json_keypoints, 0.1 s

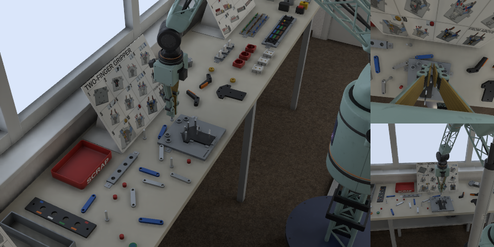R 730 240 897, 1 -1 -100, -1 -100 1, 6. Base. Camera -1 1554 2105, 35 -68 -65, -89 -46 0
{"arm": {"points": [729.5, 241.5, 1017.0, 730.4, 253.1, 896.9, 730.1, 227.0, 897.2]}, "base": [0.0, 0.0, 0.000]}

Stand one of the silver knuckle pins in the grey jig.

{"arm": {"points": [710.4, 296.1, 1014.1, 710.4, 306.3, 894.1, 710.3, 286.0, 894.1]}, "base": [0.0, -0.2, 0.000]}
